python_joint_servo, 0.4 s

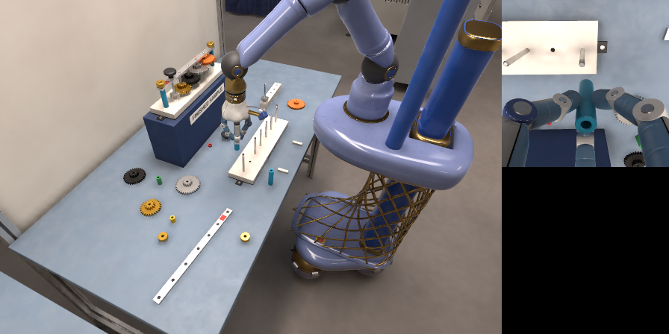R joints -50 33 -7 97 5 49 -21, 404 346 180, 1 1 -100, 46 89 2, 12, tips 0 -14 146, 13 7 146, -12 7 146. Torso joints 590. Base. Camera 14 1005 822, 32 -62 -71, -89 -45 0
arm.servo_j([-0.874, 0.577, -0.115, 1.700, 0.085, 0.854, -0.365])
arm.gripper.move(0.012)
arm.move_thumb(0.000, -0.014, 0.146)
arm.move_index(0.013, 0.007, 0.146)
arm.move_middle(-0.012, 0.007, 0.146)
torso.move(0.590)
base.move(0.000, 0.000, 0.000)

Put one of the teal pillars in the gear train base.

arm.servo_j([-0.896, 0.532, -0.111, 1.771, 0.079, 0.836, -0.341])
arm.gripper.move(0.000)
arm.move_thumb(0.000, -0.001, 0.140)
arm.move_index(-0.002, -0.002, 0.137)
arm.move_middle(0.004, -0.002, 0.137)
